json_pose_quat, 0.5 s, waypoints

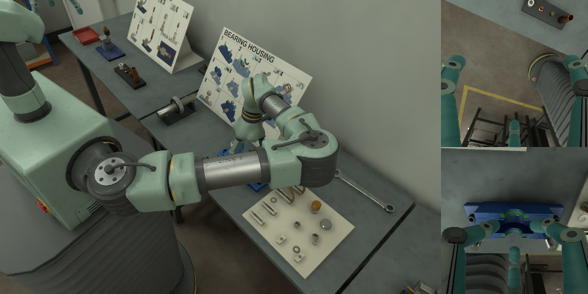R 431 -246 75, -11 2 -99, -64 -76 6, 48, tips 0 -33 147, 29 17 146, -26 15 146. L 379 555 324, 0 0 -100, 65 -76 0, 142, tips 0 82 147, 71 -41 147, -71 -41 147. Base. Camera -93 -565 792, 52 41 -75, 62 -78 0
{"right": {"position": [0.431, -0.246, 0.075], "rotation": [0.010, 0.937, -0.345, -0.057], "gripper": 0.048, "thumb": [0.000, -0.033, 0.147], "index": [0.029, 0.017, 0.146], "middle": [-0.026, 0.015, 0.146]}, "left": {"position": [0.379, 0.555, 0.324], "rotation": [0.001, 0.938, 0.346, -0.001], "gripper": 0.142, "thumb": [0.000, 0.082, 0.147], "index": [0.071, -0.041, 0.147], "middle": [-0.071, -0.041, 0.147]}, "base": [0.000, 0.000, 0.000]}

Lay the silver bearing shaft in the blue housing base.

{"right": {"position": [0.442, -0.162, 0.142], "rotation": [0.012, 0.891, -0.452, -0.042], "gripper": 0.036, "thumb": [0.000, -0.027, 0.147], "index": [0.023, 0.013, 0.146], "middle": [-0.024, 0.014, 0.146]}, "left": {"position": [0.378, 0.555, 0.324]}}
